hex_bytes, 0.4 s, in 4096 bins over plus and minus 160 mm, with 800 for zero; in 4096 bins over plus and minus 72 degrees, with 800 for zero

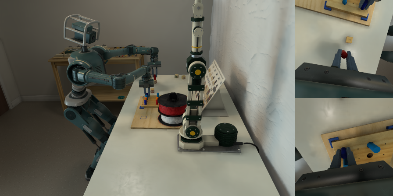R -47 738 1581, 0 100 -1, 100 0 -9, 18. L 21 662 1787, -3 94 -34, -99 1 10, 16. Base. Camera 786, -3 44 90, 100 6 0

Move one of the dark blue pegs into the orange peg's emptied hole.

7FE8017EA800800800FFF800800800800800800FF2800800800
